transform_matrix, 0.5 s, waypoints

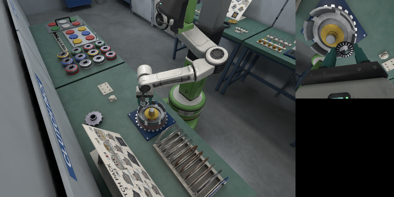R 605 172 995, 1 -1 -100, 85 -53 1, 55. Base. Camera 942 669 1721, -39 -53 -75, -81 58 1
matrix: 0.526 0.850 0.008 0.605 0.850 -0.526 -0.007 0.172 -0.002 0.011 -1.000 0.995; gripper: 0.055
base: 0.000 0.000 0.000

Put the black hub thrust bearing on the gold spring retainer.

matrix: 0.504 0.864 0.002 0.585 0.864 -0.504 -0.001 0.220 0.000 0.002 -1.000 0.977; gripper: 0.045
